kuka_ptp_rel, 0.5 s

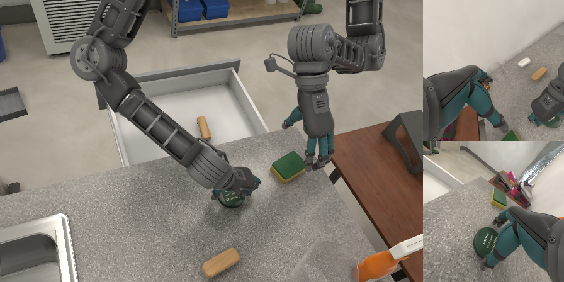R joints 15 40 -41 93 -105 63 111, 411 -167 176, 0 0 -100, 0 100 0, 93, tips 15 -7 124, 24 100 125, 6 101 125, -10 40 66. L joints 37 3 -59 109 1 -106 59, 454 -72 419, 0 0 -100, -100 0 0, 96, tips 15 12 123, 21 -106 124, 4 -106 125, -13 -107 122. Torso joints 592. Base. Camera 781 -484 1017, -52 30 -80, 35 93 12

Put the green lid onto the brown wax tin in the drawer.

R: PTP_REL {A1 -0.12, A2 -0.89, A3 -0.38, A4 -1.96, A5 -0.06, A6 -0.79, A7 -1.45}
R: GRIP(89.4)
R: SET_thumb({thumb_x 0.2, thumb_y 3.7, thumb_z 0.0})
R: SET_index({index_x 0.0, index_y -2.5, index_z 0.0})
R: SET_middle({middle_x 0.0, middle_y -2.4, middle_z -0.1})
